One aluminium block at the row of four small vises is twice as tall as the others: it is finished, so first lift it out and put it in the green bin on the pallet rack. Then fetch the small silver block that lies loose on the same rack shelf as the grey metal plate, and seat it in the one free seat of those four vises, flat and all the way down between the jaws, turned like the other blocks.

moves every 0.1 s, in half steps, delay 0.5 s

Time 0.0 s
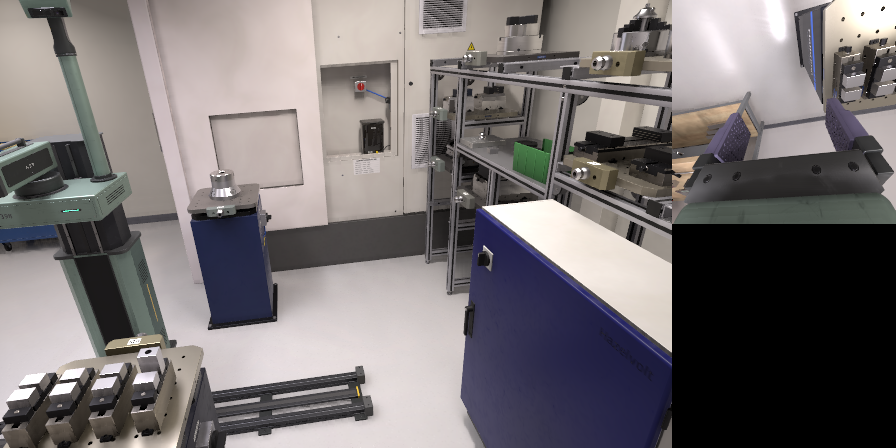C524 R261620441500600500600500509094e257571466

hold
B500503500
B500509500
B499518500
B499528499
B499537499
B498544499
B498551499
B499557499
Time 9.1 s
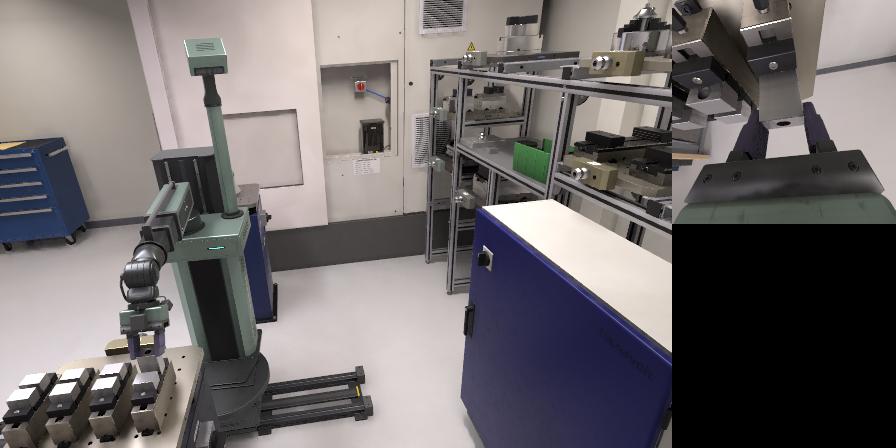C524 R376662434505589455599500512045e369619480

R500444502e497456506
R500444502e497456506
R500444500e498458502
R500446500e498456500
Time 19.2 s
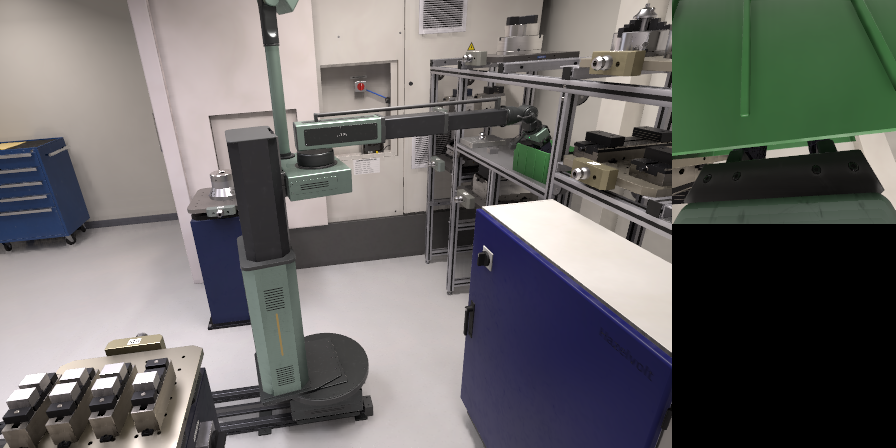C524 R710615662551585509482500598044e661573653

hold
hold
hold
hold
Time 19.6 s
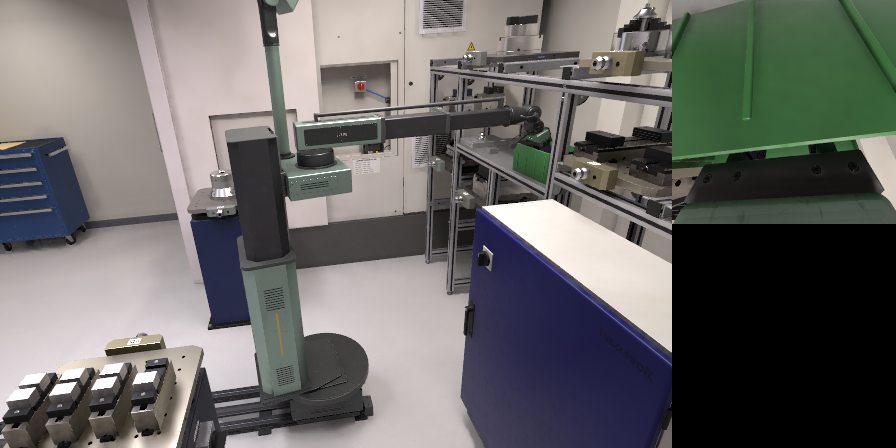C524 R710617661545589508482500598044e663573653

R500504500e500506502
R500518500e500518502
R500530500e500530502
R500532500e500532502
R500520500e500522502
Re500508502
R498500500
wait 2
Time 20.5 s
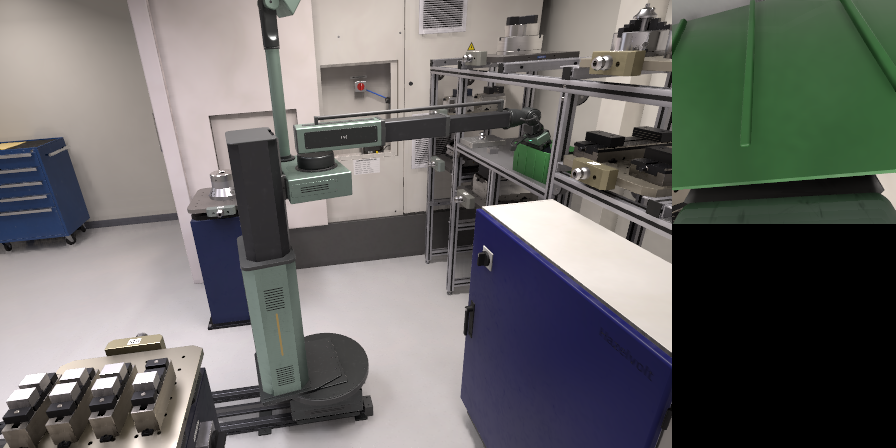C524 R710620661545589508482500598044e663577653

R500502500500500500519
hold
R500500500
hold
hold
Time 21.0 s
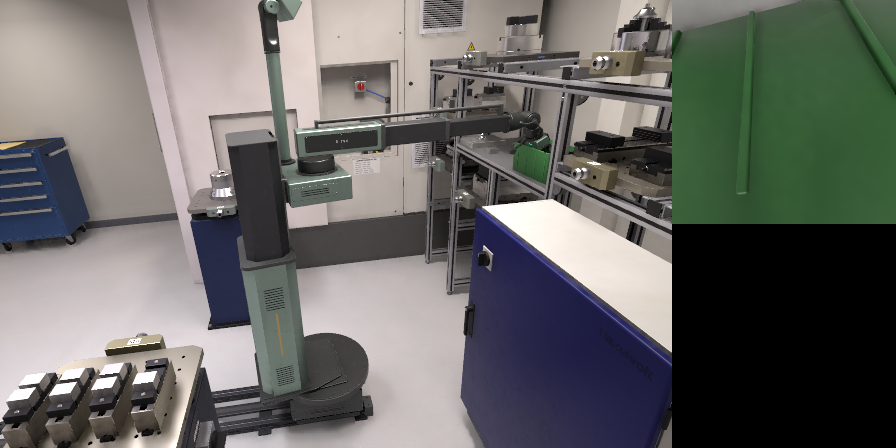C524 R710623661545589508482500598044e663579653

hold
hold
hold
R504494500501500494500
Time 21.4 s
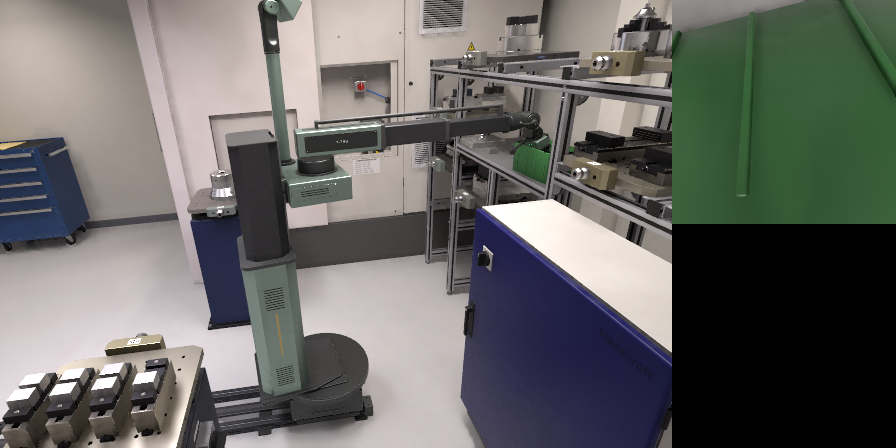C524 R710623661545589508482500598053e663580653

R510486501501500486500
R514478503504500476500
R516468504505500468500
R512458503506500460500
R506448503509500455500
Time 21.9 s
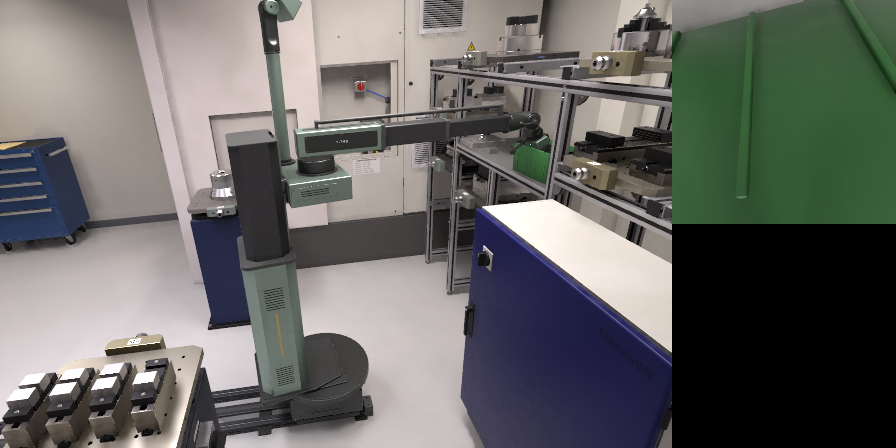C524 R710623661545589508482500598063e663580653

R488438501509500451500
R468430503509498449500
R436428516511498453500
R412434531506494458500
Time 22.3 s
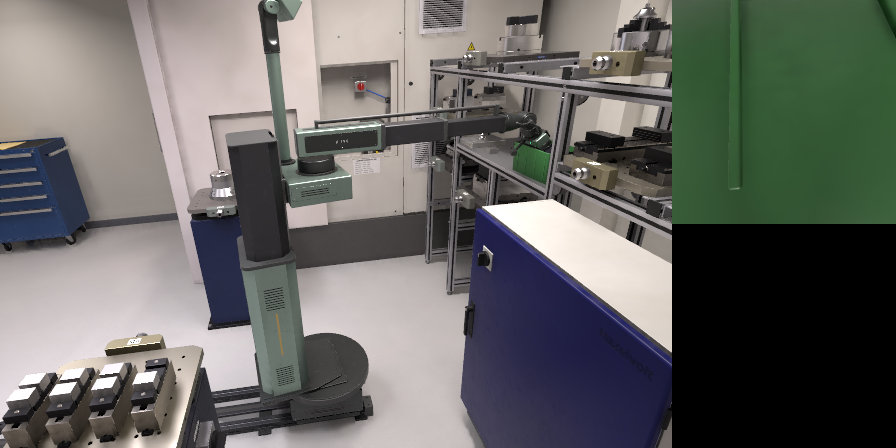C524 R713617662562578511482500598063e659579652

R412450555482484464500
R426468575455476469500
R441484584430470475500
R451496585414466477500
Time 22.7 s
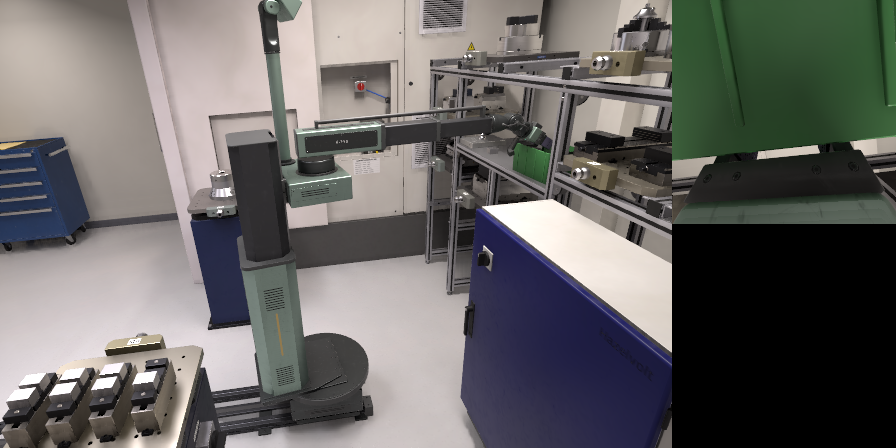C524 R709604663585550516482500598063e645580651

R461500584406466478500
R467502583404466478500
R475504584404466480500
R481502585404468478500
